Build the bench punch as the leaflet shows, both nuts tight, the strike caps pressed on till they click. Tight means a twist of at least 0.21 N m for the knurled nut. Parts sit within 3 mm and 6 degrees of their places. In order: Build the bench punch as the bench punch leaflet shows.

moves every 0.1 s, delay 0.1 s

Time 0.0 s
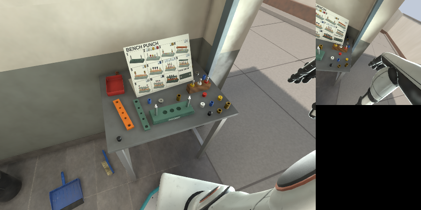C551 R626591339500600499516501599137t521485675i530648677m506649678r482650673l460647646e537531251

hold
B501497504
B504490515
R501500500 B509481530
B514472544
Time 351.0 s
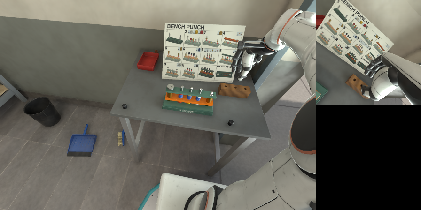C549 R596609399506600498506502600042t521535677i534597678m509598678r486557593l470555585e549531272

R534507514
R524505511
R521507514i500501500
R523510520
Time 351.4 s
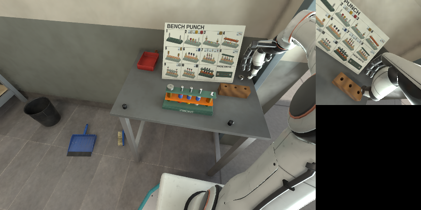C550 R610612406506600498506502600042t521535677i534597678m509598678r486557593l470555585e556534283

R518515526
R512517529
R509517531
R508517530
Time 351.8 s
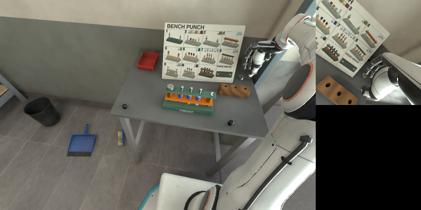C550 R618619418506600498506502600042t521535677i534598678m509598678r486557593l470555585e563539295

R508518529
R508520526
R508521520
R506520514
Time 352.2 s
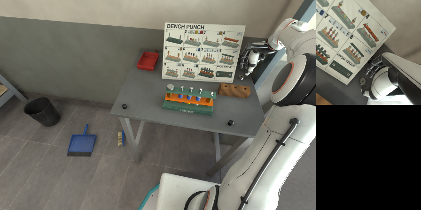C550 R621628430506600497506502600042t521535677i534598678m509598678r486557593l470555585e569547306

R504513508
R502508505
hold
hold
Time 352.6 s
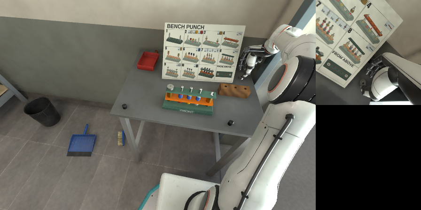C550 R623634433506600498506501600042t521535677i534598678m509598678r486557593l470555585e571551311

R499499499
hold
hold
hold
R500499499
hold
hold
R499499499
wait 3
R500501499
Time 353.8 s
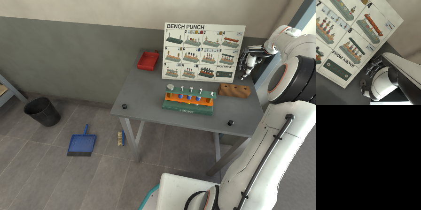C550 R623634433507600499506501600042t521535677i534598678m509598678r486557593l470555585e571551311

R501505499
R502509498
R503511497
R502511497
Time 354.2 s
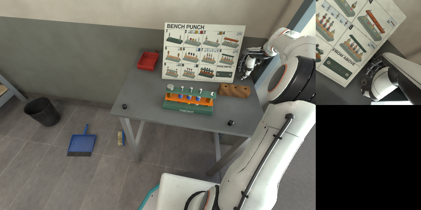C550 R624637433507600498506501600042t521535677i534598678m509598678r486557593l470555585e572551311

R501511498
R500509499
R500506500
hold
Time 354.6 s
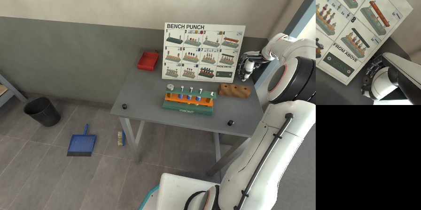C550 R624641433507600499506501600042t521535677i534598678m509598678r486557593l470555585e572552312

hold
hold
R499499498t500506500i499495500m500495500
R498499498
Ri500495500m500495500
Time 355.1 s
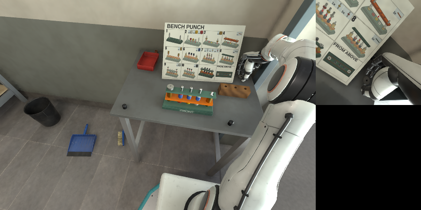C550 R624642433507600499506501600041t521536677i534597678m509597678r486557593l470555585e572552312

Rt500505500i500495500m500495500
R500499499t500504500i500495500m500495500
Rt500504500i500495500m500495500
Rt500500499i500495500m499500500
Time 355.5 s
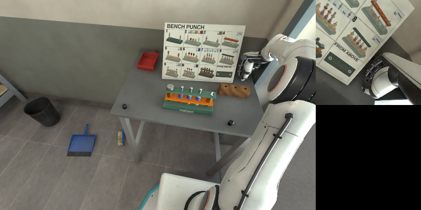C550 R624642433507600499506501600026t521543677i533589678m509590678r486557593l470555585e572552312

Ri500495500m500501500
Ri500495500
Rt500504499i500500499m500498499
Rt501508499i499499499m500496499r500501497l500501497
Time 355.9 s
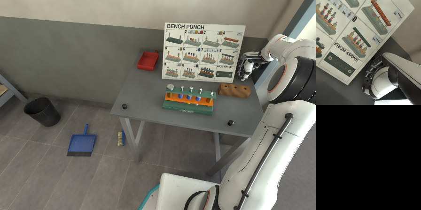C550 R624642433507600499506501600025t521542676i534585678m509591678r486557593l470555585e572552312

Rr500500496l501500496
Rr500500496l501500496
Rt500507499i500496499m500496499r500500496l501501496
R500498499t500508498m500495498r500500496l501501496
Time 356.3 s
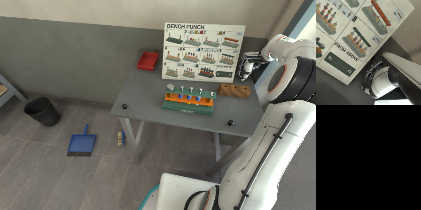C550 R624642433507600499506501600023t522544676i533587678m509590678r486557590l470555581e572552312

R499492499r500501496
R498484499i499496499m500495498r500501496l500501497
R496475497t500509498i499495499m500494498r500501496l500500497
R494471494t500508498i499496499r500501496l500501497
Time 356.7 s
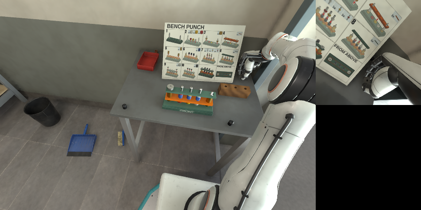C550 R623639432507600499506501600023t522544676i534586678m509589678r486557585l471557577e572551311

R492471489
R492474486t500511497i499495498m499494498r499502498l500501498
R492478481t500512497r499502498l500501498
R492481477m499493498
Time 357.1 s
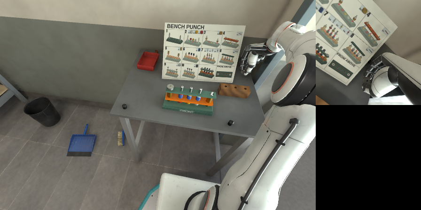C550 R620626428507600499506500600022t522544676i534585678m509589678r486559581l470558573e567545303

R492482475t501512497r500502499l500501499
R492483474
R492485473
R492485473
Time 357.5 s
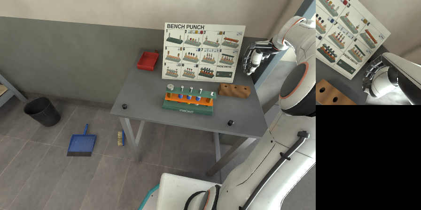C550 R617620418507600500506500600022t521544676i534585678m508589678r486561580l469559572e564540296

R491485475
R488485476
R483488479
R480490482499499500500
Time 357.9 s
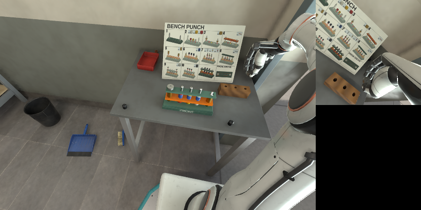C550 R613613406507600500506500600022t522544676i534585678m508589678r486561580l469559572e557534283

R482493487499495500500
R485495491499491500500
R485496491499487501500
R482495489499483501500
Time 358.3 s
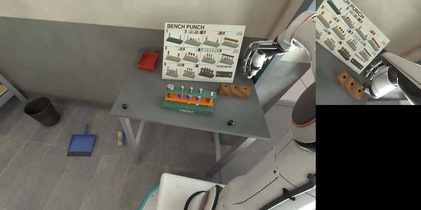C549 R606611402508600500499500600022t522544676i534585678m508589678r486561580l469559572e554533279

R481495488499481501500
R481495488499481501500
R481495488499482502500
R481495488500482502500
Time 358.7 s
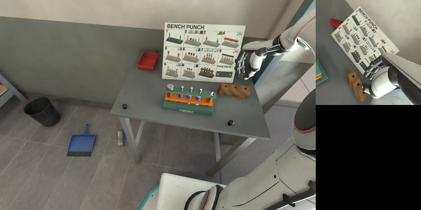C549 R598609397508600501473501596022t522544676i534585678m508589678r486561580l469559572e553532277

R481495488500482502500
R481496488499482501500
R481496488499481501500
R481495489499481502500
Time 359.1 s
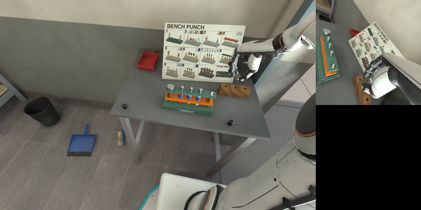C549 R589607392507600503448501585022t522544676i534585678m508589678r486561580l469559572e552532275

R482496489499482502500
R484497490499481501500
R485499490499481501500
R485499490499482501500
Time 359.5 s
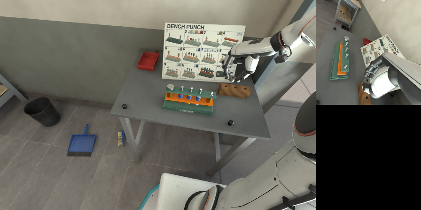C549 R580605387505600505423501564022t522544676i534585678m508589678r486561580l469559572e553532277

R485499490499482500500
R485498491499481501500
R485499491499481501500
R486500491499482500500
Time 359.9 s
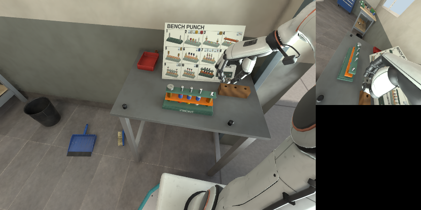C549 R574605383504600506409501541022t522544676i534585678m508589678r486561580l469559572e554533279

R485499491499482500500t500512497m500493497r499501499
R485499491499481501500
R485499490499481501500
R486500490499482500500
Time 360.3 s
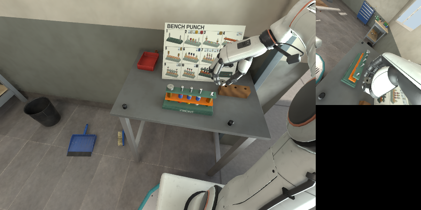C549 R568605379503600507401501517022t522544676i533585678m509588678r486561579l469559572e554533281

R486500491499482500500
R488502493498483501500
R490507495498487501500
R493512496499493500500
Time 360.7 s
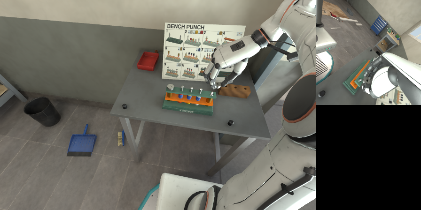C549 R562605375501600508401502490022t522544676i533585677m509588678r485561579l469559572e553534283

R496513497
R499510498
R501505499
R501501499
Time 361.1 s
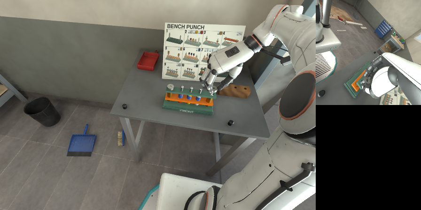C549 R559611374501600507401502484022t522544676i533585677m509588678r485561579l469559572e553534284

hold
hold
hold
R499500498502500501500
R498500497504500501500
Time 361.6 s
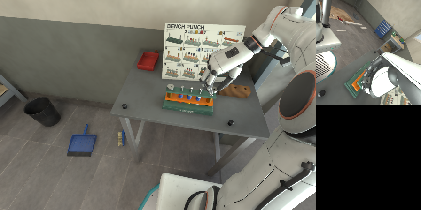C550 R559611374500600508401501484022t522544676i533585677m509588678r485561579l469559572e553534284

R499500497
hold
hold
hold
hold
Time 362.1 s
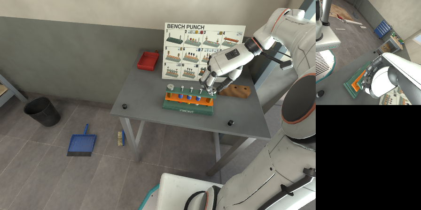C549 R559611374500599510401501484022t522544676i533585677m509588678r485561579l469559572e553533282

R501501499
hold
R501501499500500499500
R500501500
R500502500t499512497i499496499m500492496
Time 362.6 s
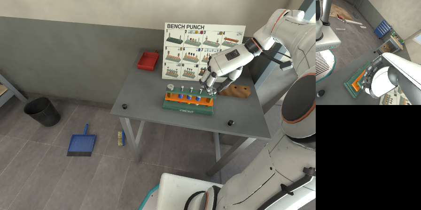C550 R560612374500599510401502484022t522544676i533585677m509588678r485561579l469559572e553533283

R500502499
hold
hold
hold
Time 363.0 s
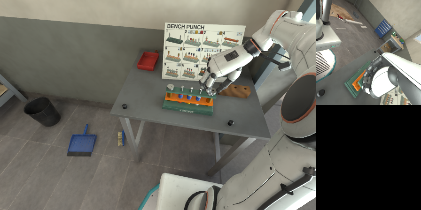C550 R559613374500599510401502484022t521544676i533585678m509588677r485561579l469559572e553533283

R500500499
R500501499
R500502499
R500502499
R500501499
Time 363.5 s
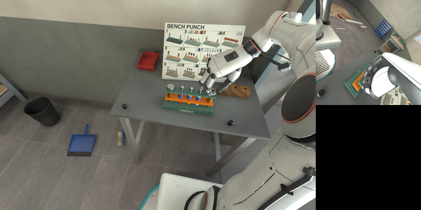C549 R559614374501599510401502484022t521544677i533585678m509588677r485561579l469559572e553533283

R500501499
R500502499
hold
hold
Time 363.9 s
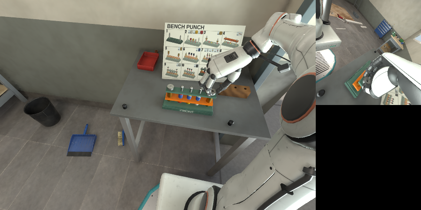C549 R559614374500599510401502484022t521544677i533585678m509588677r485561579l469559572e553534283

hold
hold
R499501499500508499500
R499501499500516499500
R499502499500519499500
